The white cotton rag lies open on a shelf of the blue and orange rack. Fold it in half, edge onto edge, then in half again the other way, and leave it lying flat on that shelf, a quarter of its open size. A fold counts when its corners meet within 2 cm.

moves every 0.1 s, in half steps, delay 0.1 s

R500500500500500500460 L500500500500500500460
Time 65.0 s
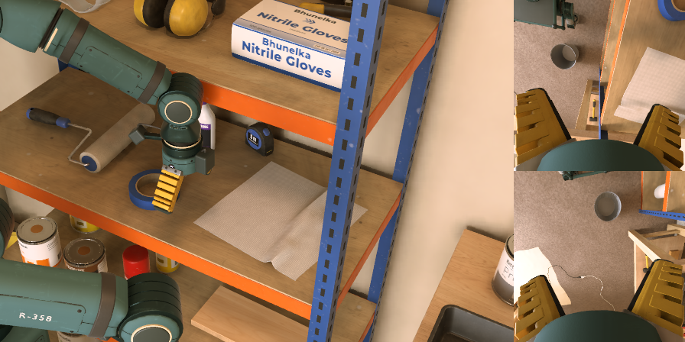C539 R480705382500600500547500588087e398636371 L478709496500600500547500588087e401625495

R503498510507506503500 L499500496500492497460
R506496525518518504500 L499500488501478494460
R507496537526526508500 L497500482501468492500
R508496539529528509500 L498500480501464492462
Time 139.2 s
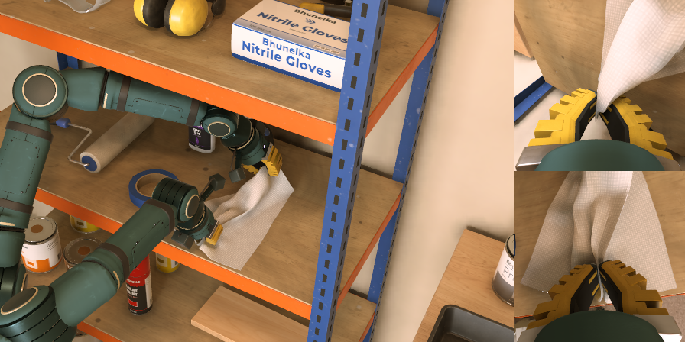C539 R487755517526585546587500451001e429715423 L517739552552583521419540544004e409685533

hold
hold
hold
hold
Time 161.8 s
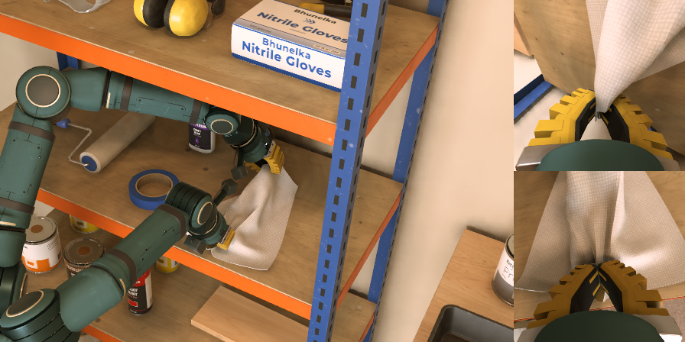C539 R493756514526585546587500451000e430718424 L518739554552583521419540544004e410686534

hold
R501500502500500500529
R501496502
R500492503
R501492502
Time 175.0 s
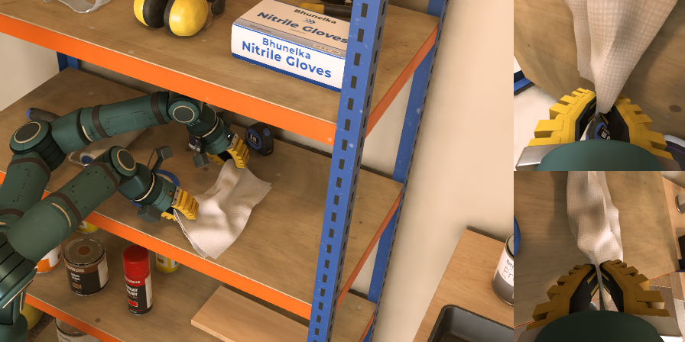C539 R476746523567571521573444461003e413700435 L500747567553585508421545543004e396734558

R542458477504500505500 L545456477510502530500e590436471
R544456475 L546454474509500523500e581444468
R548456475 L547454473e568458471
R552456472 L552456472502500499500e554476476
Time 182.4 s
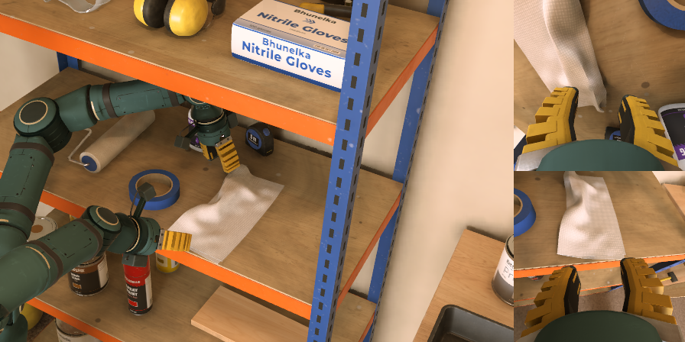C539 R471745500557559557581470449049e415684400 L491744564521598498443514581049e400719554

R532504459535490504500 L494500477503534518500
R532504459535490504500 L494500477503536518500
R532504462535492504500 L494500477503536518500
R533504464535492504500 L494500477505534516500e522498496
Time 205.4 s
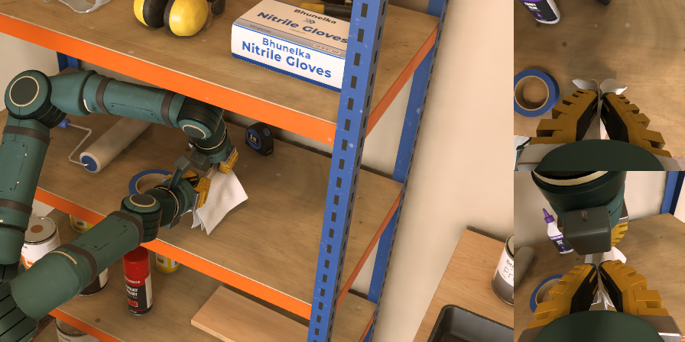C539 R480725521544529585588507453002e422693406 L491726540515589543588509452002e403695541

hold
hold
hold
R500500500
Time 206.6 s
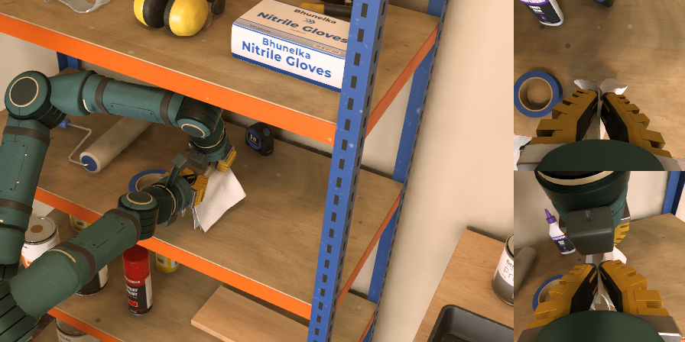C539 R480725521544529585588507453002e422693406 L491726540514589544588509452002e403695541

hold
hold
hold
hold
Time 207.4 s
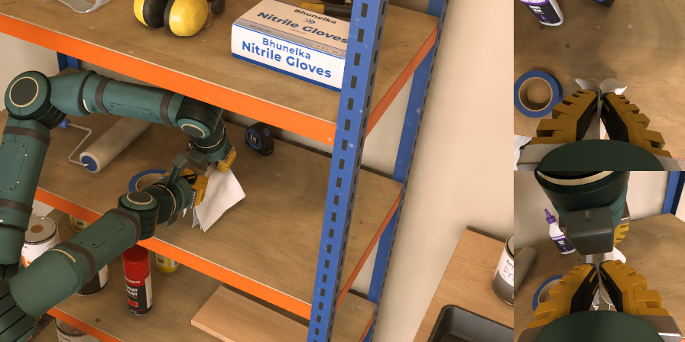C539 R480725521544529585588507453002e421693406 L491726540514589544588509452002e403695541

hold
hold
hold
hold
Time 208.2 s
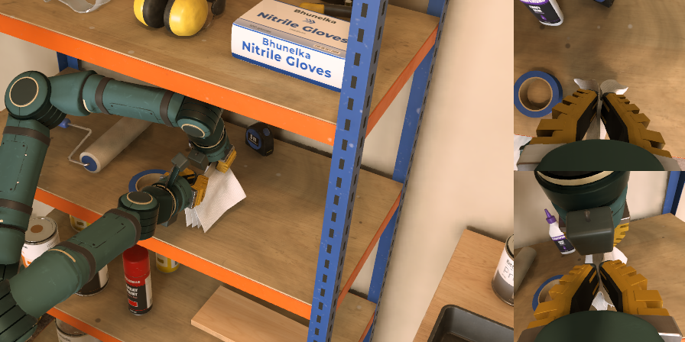C539 R480724521544529585588507453002e421693406 L491726540514589544588509452002e403695541

hold
hold
hold
hold
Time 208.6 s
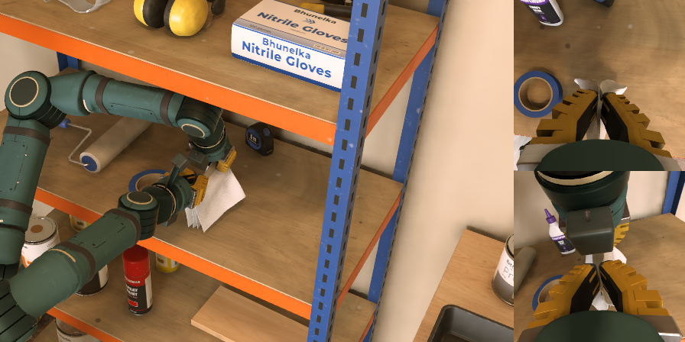C539 R480724521544529585588507453002e421693406 L491726540514589544588509452002e403695541

hold
hold
hold
hold
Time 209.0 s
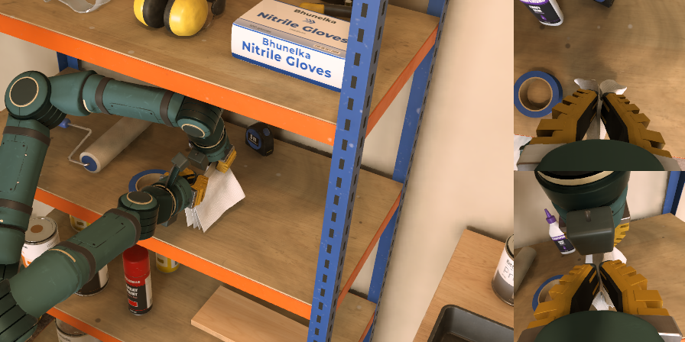C539 R480724521544529585588507453002e421693406 L491726540514589544588509452002e403695541

hold
hold
hold
hold
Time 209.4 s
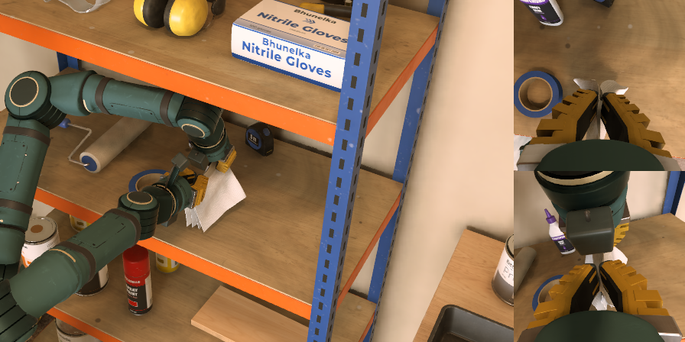C539 R480725521544529585588507453002e422693406 L491726540514589544588509452002e403695541

hold
hold
hold
hold
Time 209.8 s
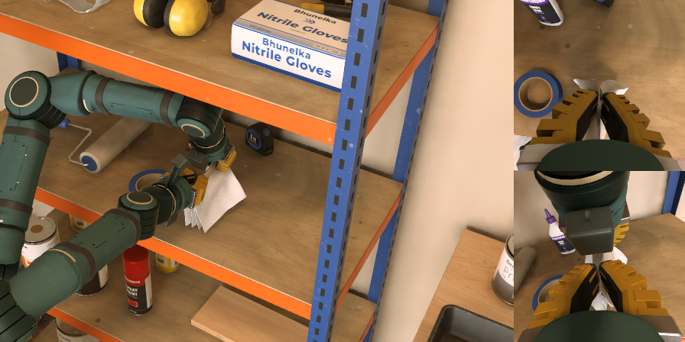C539 R480724521544529585588507453002e421693406 L491726540514589544588509452002e403695541

hold
hold
hold
hold
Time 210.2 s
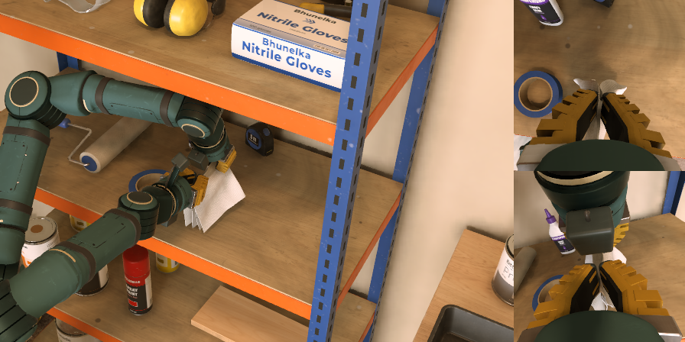C539 R480725521544529585588507453002e421693406 L491726540514589544588509452002e403695541

hold
hold
hold
hold
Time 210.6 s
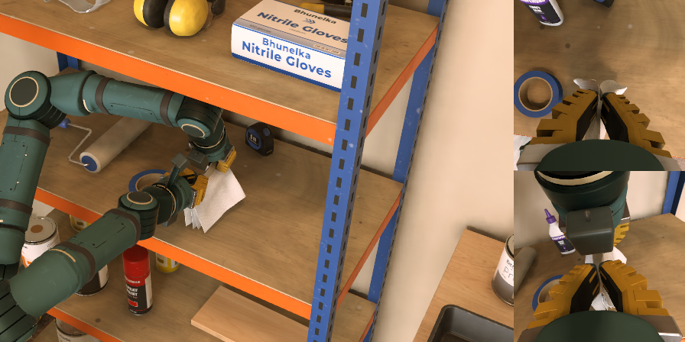C539 R480725521544529585588507453002e422693406 L491726540514589544587509452002e403695541

hold
hold
hold
hold
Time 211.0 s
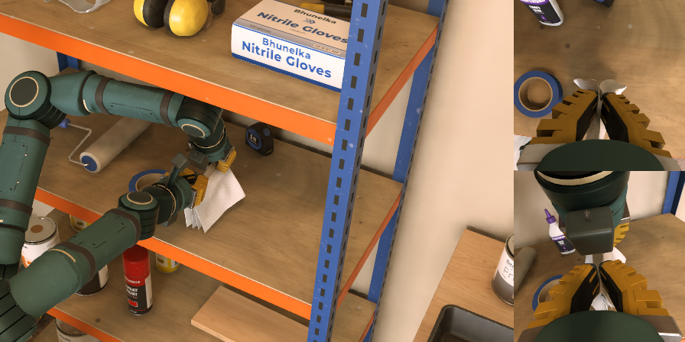C539 R480725521544529585588507453002e422693406 L491726540514589544587509452002e403695541

hold
hold
hold
hold
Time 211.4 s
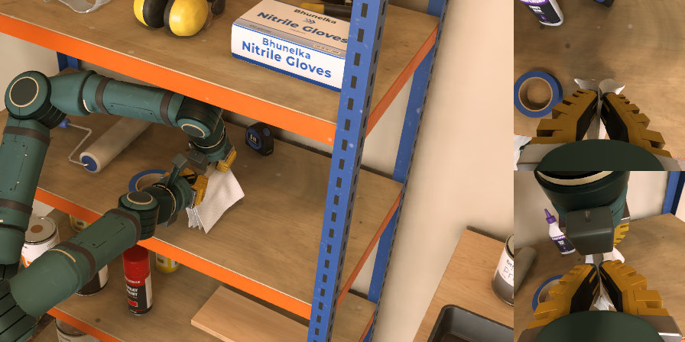C539 R480725521544529585588507453002e422693406 L491726540514589544587509452002e403695541

hold
hold
hold
hold
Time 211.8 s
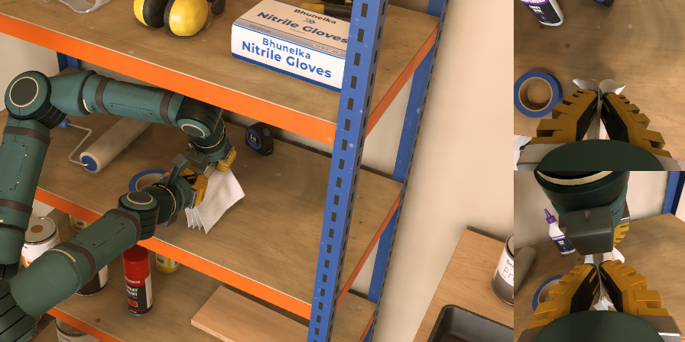C539 R480725521544529585588507453002e422693406 L491726540514589544587509452002e403695541

hold
hold
hold
hold
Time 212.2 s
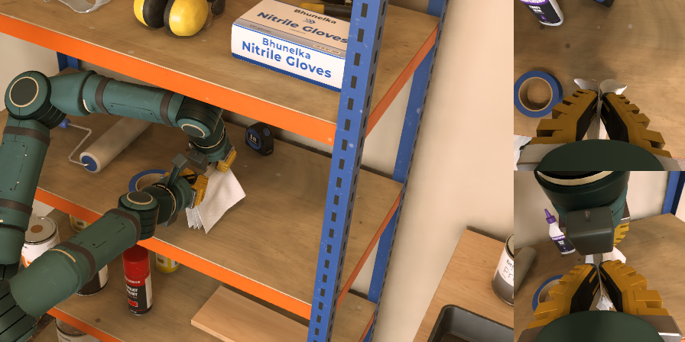C539 R480725521544529585588507453002e422693406 L491726540514589544588509452002e403695541

hold
hold
hold
hold
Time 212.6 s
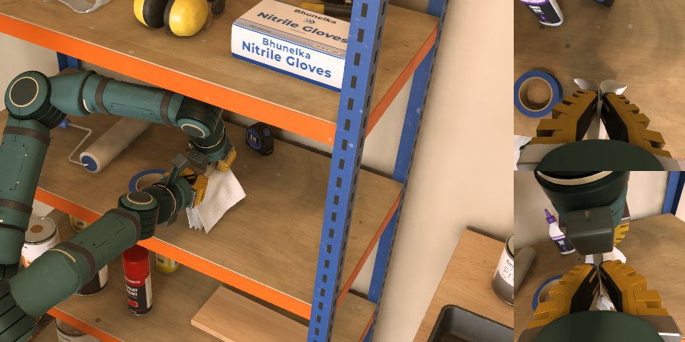C539 R480725521544529585588507453002e422693406 L491726540514589544587509452002e403695541

hold
hold
hold
hold
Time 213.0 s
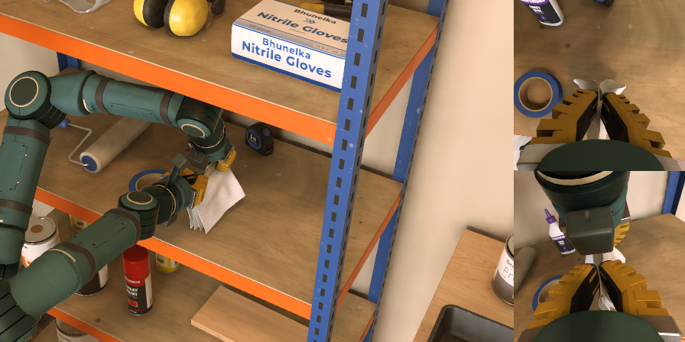C539 R480724521544529585588507453002e422693406 L491726540514589544587509452002e403695541

hold
hold
hold
hold
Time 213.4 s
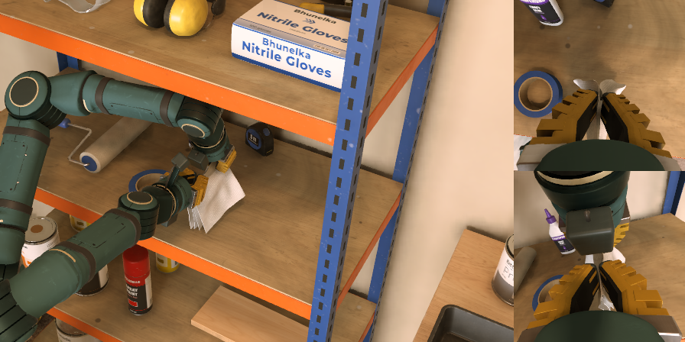C539 R480725521544529585588507453002e422693406 L491726540514589544587509452002e403695541

hold
hold
hold
hold
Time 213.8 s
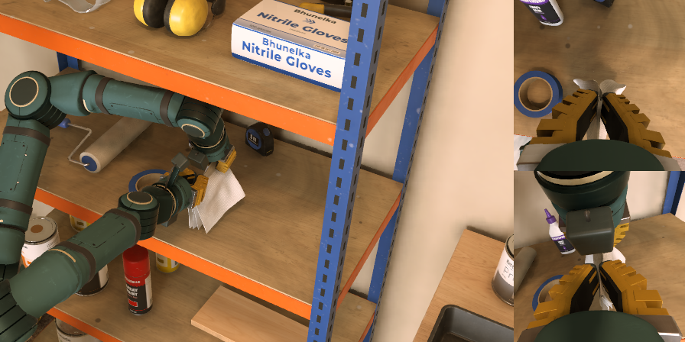C539 R480725521544529585588507453002e422693406 L491726540514589544587509452002e403695541

hold
R500500500500502500532
R500502500 L501502502498500501500
R500506500
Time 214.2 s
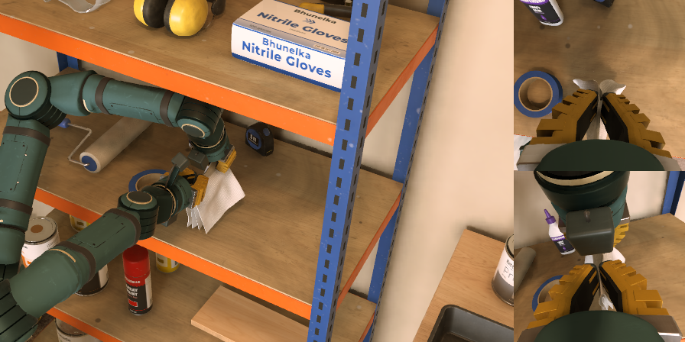C539 R480725521544529585587507452002e422693406 L491726540514589543587509452002e403695541

R501510502 L500504500497500502500
R501514502 L500504500494500502500
R500516503 L500504500494500502500
R500516503 L501504502495500504500
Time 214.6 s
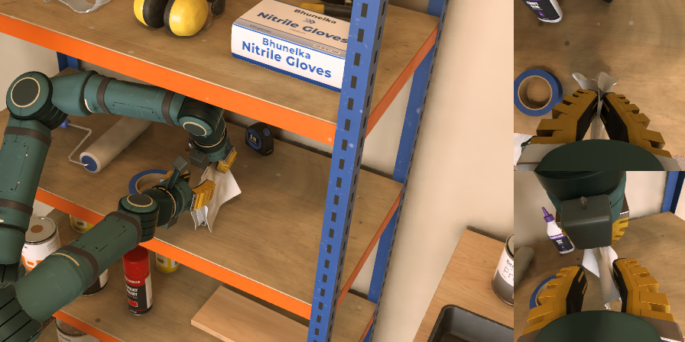C539 R480727522544529585587507452034e424696405 L491726540513591540587509452002e404695542

R501514502 L500504500495500504500
R501510502
R502508503 L500502500
hold
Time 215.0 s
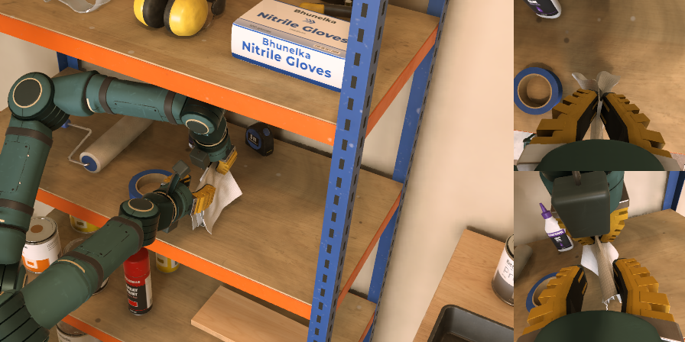C539 R481730522544529585587507452034e425698405 L491727540511592539587509452002e404696542

hold
hold
L500500500498500501500
hold
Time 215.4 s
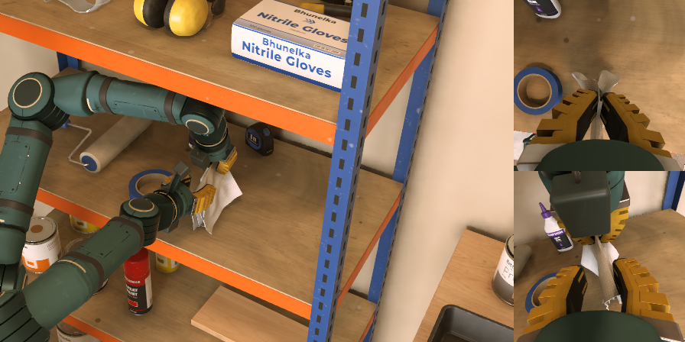C539 R481730522544529585587507452034e425698405 L491727540511592538587509452002e405696542

hold
hold
hold
hold
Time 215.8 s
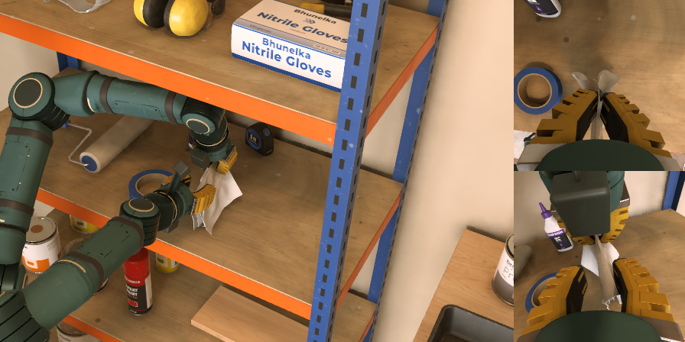C539 R481730522544529585587507452034e425698405 L491727540511592538587509452002e405696542

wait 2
R503500498500500500481
R505500496500500500466
R506500495
R505500496
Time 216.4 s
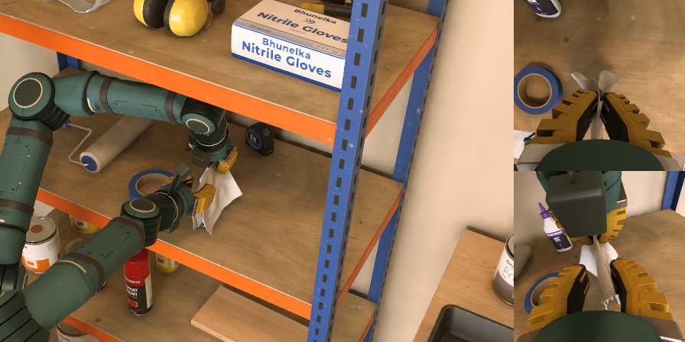C539 R481730522544529585587507452006e425698405 L491727540511592538587509452002e405696542

R505500496
hold
hold
R497500500
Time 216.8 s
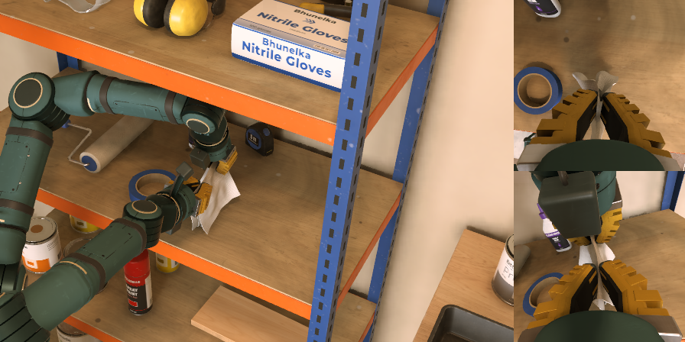C539 R482730521544529585587507452002e425698405 L491727540511592538587509452002e405696542

hold
R497498502
R497494502498498501500 L500498500
R495488504497498502500 L500496500
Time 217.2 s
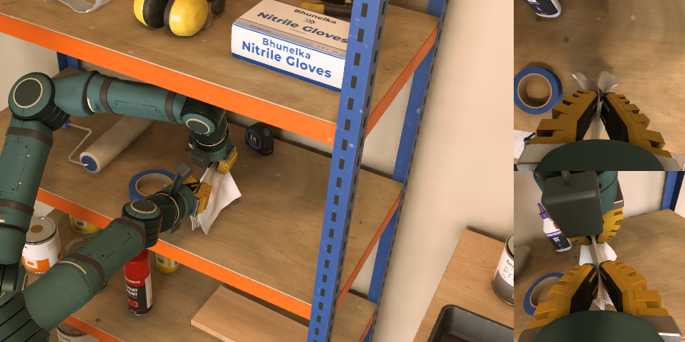C539 R482729521544529585588507452002e424697405 L491727540511592538587509452002e405696542

R495482504495500504500 L498494501
R495480504495500504500 L500494500
R497482502495500504500 L500494500
R500486500 L500496500
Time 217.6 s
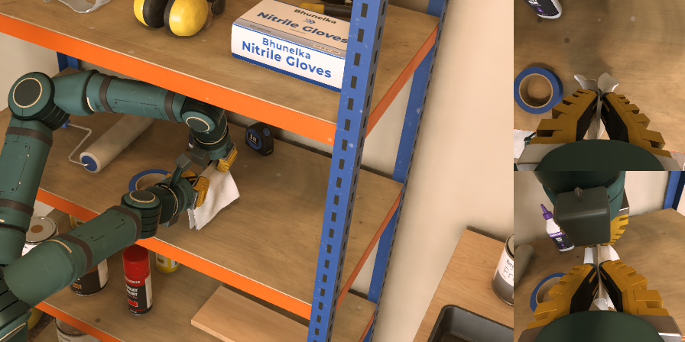C539 R481726522543533584588508452002e419691410 L491726540511592538587509452002e405696542

R500490500
R500496500497502500500
hold
R498498501500500500500
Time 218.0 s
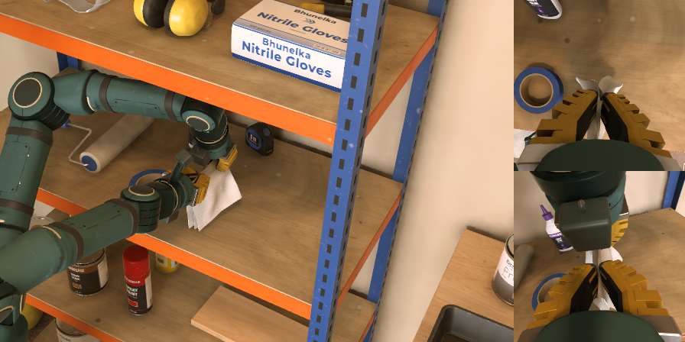C539 R481724522543534583587507452002e414687414 L491726540511592538587509452002e405695542

R502502499
L502500499
hold
hold
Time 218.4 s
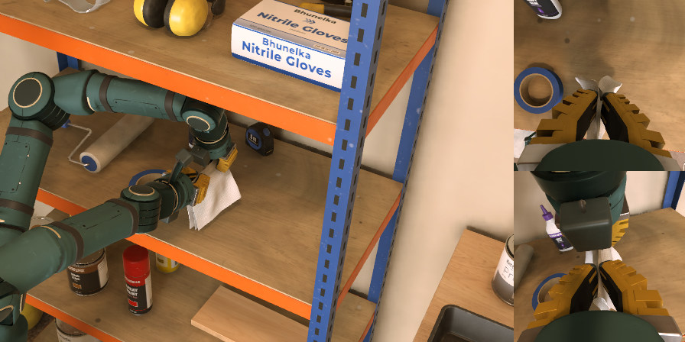C539 R481725522543534584587508452002e414687413 L491726540511592538587509452002e405695542

R500500500
hold
hold
hold
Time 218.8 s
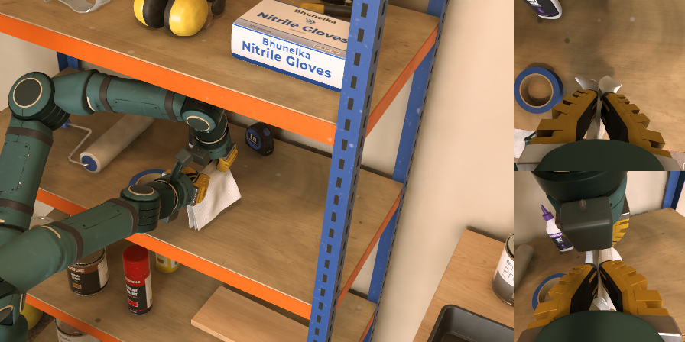C539 R481725522543534584587508452002e414687413 L491726540511592538587509452002e405695542

hold
hold
hold
hold
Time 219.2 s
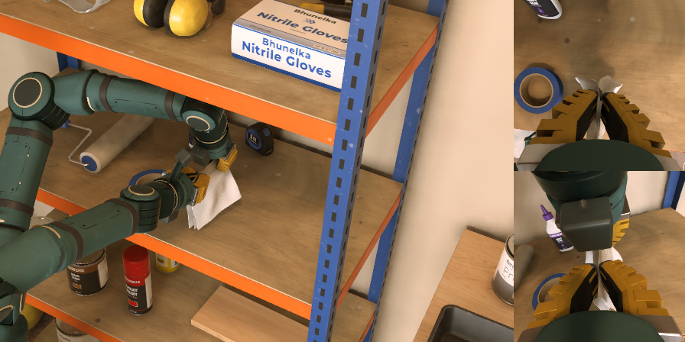C539 R481725522543534584587508452002e414687413 L491726540511592538587509452002e405695542

hold
hold
hold
hold
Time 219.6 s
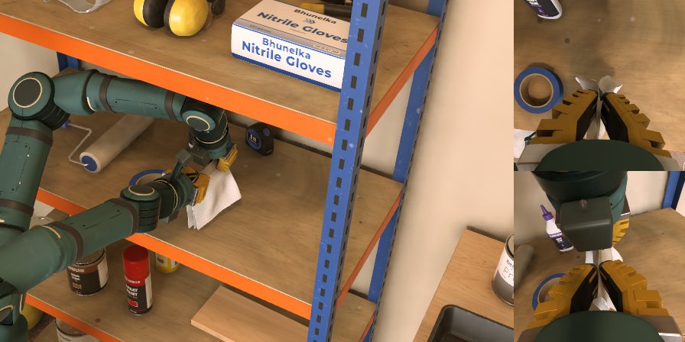C539 R481725522543534584587508452002e414687413 L491726540511592538587509452002e405695542

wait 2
R508498497 L508500497
R516498491 L514500492
R528502484502500503500 L527500486502500503500
R538506480503500508500 L538504480505500506500
R550516474507500513500 L549514472508500511500
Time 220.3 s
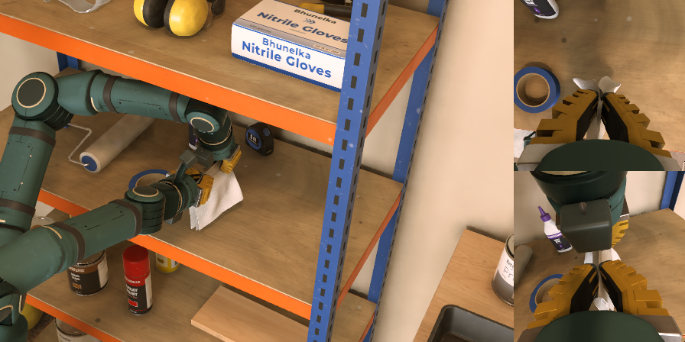C539 R485725520542534584587509452002e415688414 L495726538510592539587511452002e411694539

R553522471509500516500 L555524470509500516500
R561536465512500521500 L560534467510500520500e586486455
R563540467512500523500 L563542467511500522500e590488447
R561550468511500522500 L558546471512500521500e588502454
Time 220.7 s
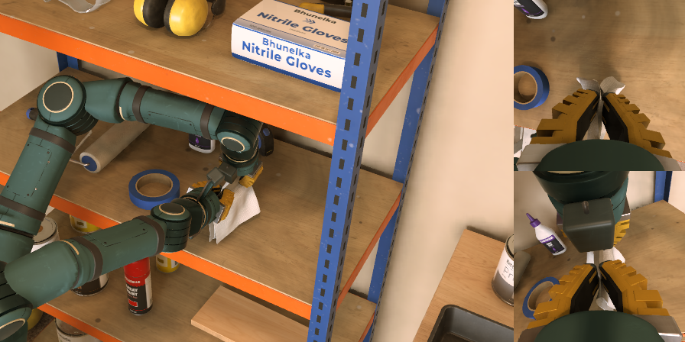C539 R494729515539533586586521453002e419693412 L504730532500590543585523453002e423692533

R556554472510500517500 L555552470510502517500e585520463
R555560470507500513500 L553558471507502513500e573530472
R552560472505500506500 L552562472505500506500
R548556475 L548558475503500500500
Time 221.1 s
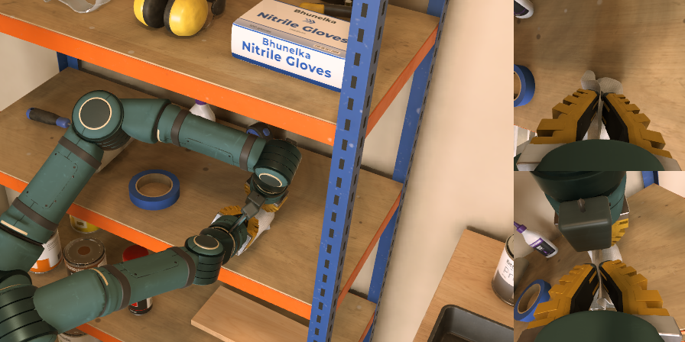C539 R508741507534533588582535455002e429706412 L517742526488586550581537455002e443697524

R541552478499500498500 L542552477499500496500
R535544480496500495500 L536544479495502494500
R528534484497500492500 L528534484494500492500
R519520491 L516518491
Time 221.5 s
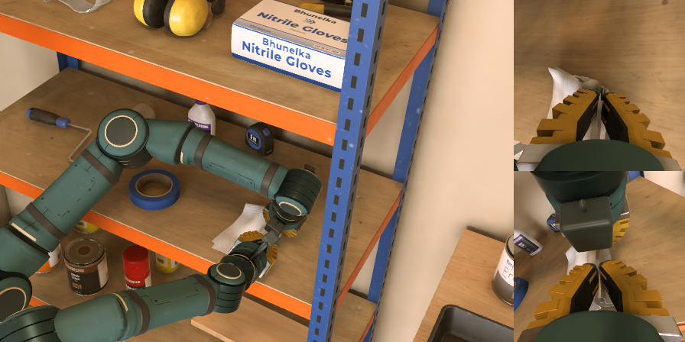C539 R515750503535533588582534455002e432714412 L525752521490586550582536455002e450702523

L506506498
R500500500499500498500 L502500499
hold
R500500500
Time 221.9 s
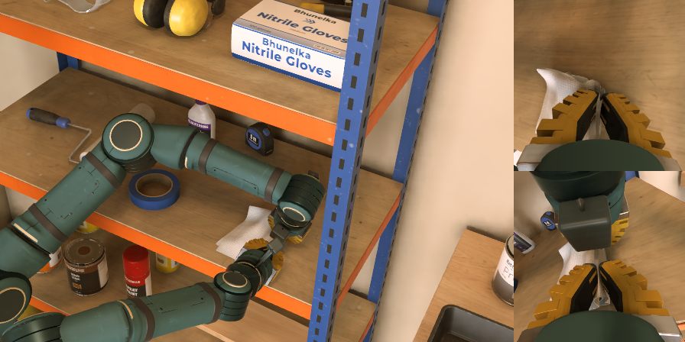C539 R517753502536532588583531455002e433716412 L527754520492587548583533455002e451704523

hold
hold
R494486502495502489500 L495486504495502489500
R489470505489502478500 L490474507489502478500e455474523
R481454509485502469500 L483456510486500471500e437464529
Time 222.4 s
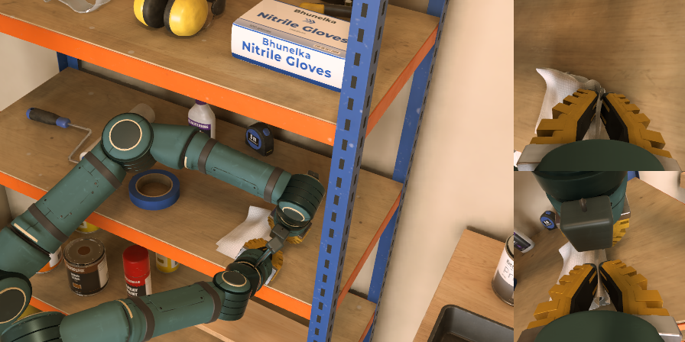C539 R517752503538533587584526453002e432713412 L527752521496589546584528453002e447701525

R483450510484500465500 L484450509483500466500
R486448508486500463500 L487444507481500467500
R487446507486500463500 L489442505480500465500
R491446504486500463500 L492442503480500465500
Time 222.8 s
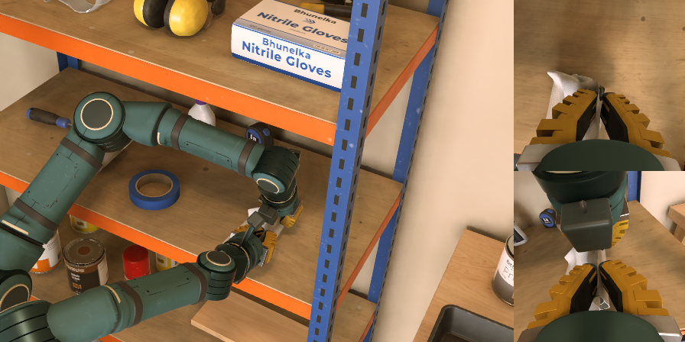C539 R514741504546531583587500451002e429706409 L524742522517592535587503451002e433693529

R497448502486500463500 L497444502480500465500e440482519
R503452498486498463500 L503448498479502468500
R508454497486498463500 L508452497478502466500
R509458496486498463500 L509458496478502466500
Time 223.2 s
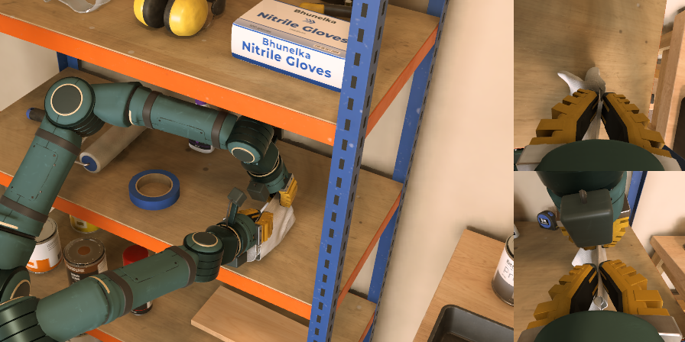C539 R513731504553527580584472453002e428702407 L524731522539590522584475453002e422690533

R511462495484500465500 L509462496478500466500
R513468493484500465500 L512468496478500466500
R514474495481500464500 L511472495481502467500
R513482493483500466500 L511482495482502469500
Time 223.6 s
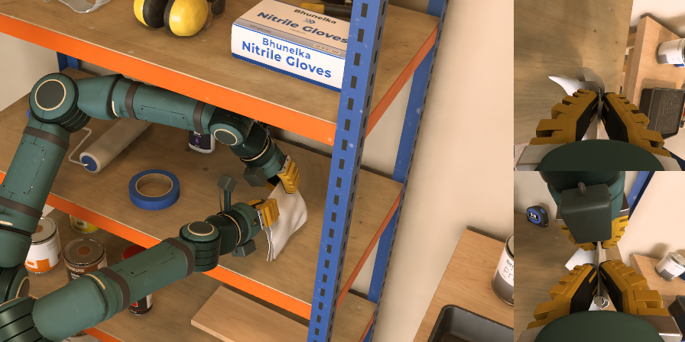C539 R515723503559522578574447459002e428702406 L526723521559580508575449458002e414693538

R508488497484500472500 L508488497483500470500
R505494496490500483500 L504494499489500481500
hold
hold
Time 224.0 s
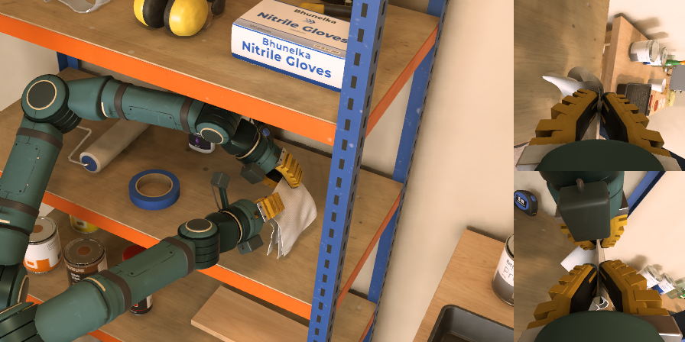C539 R517721503562519576564432464002e428703405 L527721521571570501566434463002e411696541

hold
hold
hold
hold
